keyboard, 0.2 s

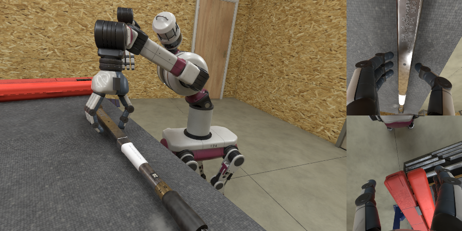R -237 126 1059, 2 100 1, 32 0 -95, 126, tips 0 -75 145, 23 74 147, 0 74 147, -23 74 147. L -159 225 503, -1 99 -15, 83 9 55, 48, tips 0 33 145, 23 -32 147, 0 -32 147, -23 -32 146. Camera 447, 3 34 94, 100 -8 0

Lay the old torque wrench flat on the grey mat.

L> f1 s1
